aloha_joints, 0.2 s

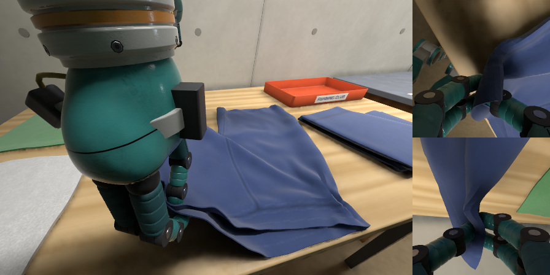R joints 83 71 -73 98 -113 68 157, 596 -309 203, 52 -10 -85, 26 96 5, 0, tips 0 -13 144, 12 2 146, -12 2 146. L joints 107 16 -93 107 96 -65 -130, 261 -102 102, -4 -3 -100, 51 -86 0, 0, tips 0 7 146, 12 -3 147, -12 -5 147. Torso joints 487. Base. Head -45 35. Camera 171 -63 261, 58 -58 -57, -71 -71 0
[1.874, 0.287, -1.625, 1.865, 1.668, -1.139, -2.264, 0.00, 0.000, 0.007, 0.146, 0.012, -0.003, 0.147, -0.012, -0.005, 0.147, 1.449, 1.232, -1.272, 1.706, -1.975, 1.192, 2.747, 0.00, 0.000, -0.013, 0.144, 0.012, 0.002, 0.146, -0.012, 0.002, 0.146, 0.487, 0.000, 0.000, 0.000, -0.786, 0.611]

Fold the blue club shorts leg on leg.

[1.860, 0.353, -1.635, 1.905, 1.659, -1.137, -2.258, 0.00, 0.000, -0.025, 0.124, 0.012, 0.023, 0.131, -0.012, 0.020, 0.132, 1.466, 1.145, -1.268, 1.650, -1.999, 1.202, 2.749, 0.00, 0.000, 0.015, 0.127, 0.012, -0.020, 0.133, -0.012, -0.021, 0.132, 0.487, -0.007, -0.011, -0.027, -0.784, 0.611]
